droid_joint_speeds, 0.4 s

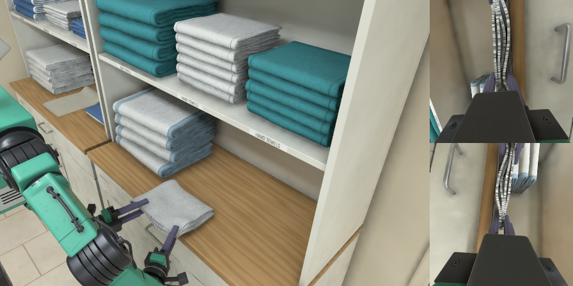R joints 4 73 -70 78 -128 -68 99, 368 -272 21, 86 51 1, -1 -1 100, 9. L joints 1 1 -76 62 -101 -70 31, 362 -119 27, 99 -16 0, 1 1 -100, 24. Torso joints 789. Camera -37 -865 810, 58 60 -55, 72 -69 0

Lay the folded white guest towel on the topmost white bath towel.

[0.00, 0.00, 0.00, 0.00, 0.00, 0.00, 0.00, 0.94, 0.01, -0.02, -0.01, -0.05, -0.01, -0.01, 0.04, 0.88, 0.000]
